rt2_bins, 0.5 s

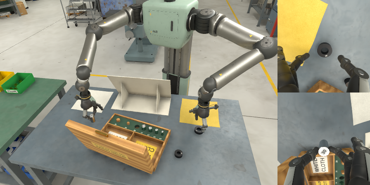R 661 -217 115, 0 0 -100, -99 -13 0, 24, tips 0 -21 144, 23 80 144, 0 20 146, -23 80 144. L 346 365 63, 0 0 -100, 75 66 0, 78, tips 0 49 144, 23 -103 129, 0 -47 147, -23 -103 129. Base. Camera 1169 538 919, -64 -47 -61, -55 83 -7

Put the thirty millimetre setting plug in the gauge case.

0 95 191 133 128 129 128 237 128 128 128 128 128 128 128 128 128 128 128 128 128 128 128 128 128 128 95 128 128 128 128 128 128 128 128 128 128 128 128 128 128 128
